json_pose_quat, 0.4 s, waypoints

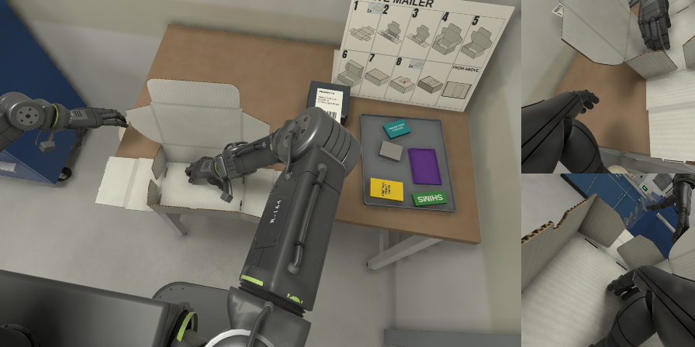R 447 -15 813, 1 3 -100, 12 99 3, 81, tips 12 -9 103, 17 86 105, 2 88 105, -11 87 102, -24 85 87. L 497 276 891, 0 1 -100, -66 75 0, 81, tips 13 30 90, 18 -110 91, 4 -110 92, -11 -110 89, -25 -103 73. Base. Camera 124 -215 1652, 41 6 -91, 17 -98 1
{"right": {"position": [0.447, -0.015, 0.813], "rotation": [0.003, 0.058, 0.998, 0.015], "gripper": 0.081, "thumb": [0.012, -0.009, 0.103], "index": [0.017, 0.086, 0.105], "middle": [0.002, 0.088, 0.105], "ring": [-0.011, 0.087, 0.102], "little": [-0.024, 0.085, 0.087]}, "left": {"position": [0.497, 0.276, 0.891], "rotation": [0.002, -0.352, 0.936, 0.002], "gripper": 0.081, "thumb": [0.013, 0.030, 0.090], "index": [0.018, -0.110, 0.091], "middle": [0.004, -0.110, 0.092], "ring": [-0.011, -0.110, 0.089], "little": [-0.025, -0.103, 0.073]}, "base": [0.000, 0.000, 0.000]}

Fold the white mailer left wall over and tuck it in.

{"right": {"position": [0.448, -0.017, 0.804], "rotation": [0.002, 0.064, 0.998, 0.011], "gripper": 0.068, "thumb": [0.014, -0.004, 0.105], "middle": [0.000, 0.081, 0.107], "little": [-0.024, 0.086, 0.087]}, "left": {"position": [0.531, 0.271, 0.926], "rotation": [0.001, -0.205, 0.979, 0.002], "thumb": [0.013, 0.031, 0.089], "index": [0.018, -0.111, 0.090], "middle": [0.004, -0.111, 0.091], "ring": [-0.011, -0.111, 0.088], "little": [-0.026, -0.105, 0.070]}}
